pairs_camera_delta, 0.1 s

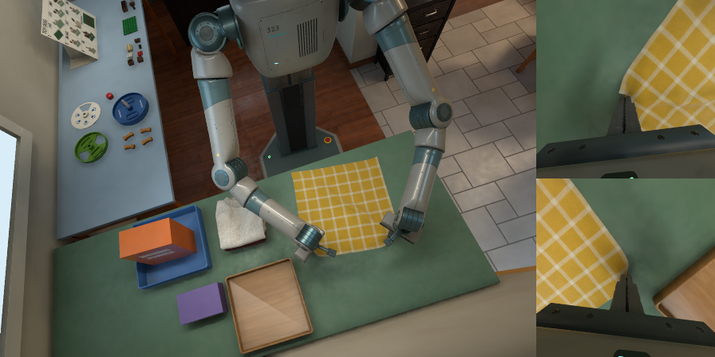R 170 286 1185, 16 37 92, -60 77 -21, 2. L 489 226 1170, 16 38 91, -79 -51 35, 2. Base. Camera 1244, -16 -37 -91

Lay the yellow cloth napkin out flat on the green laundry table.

R: position x=+0 y=+0 z=+0 grip=-1 | L: position x=+0 y=-1 z=+4 rotation rx=+0.2 ry=-0.1 rz=+0.0 grip=+2 | base forward=+0 left=+0 turn_left=+0.0
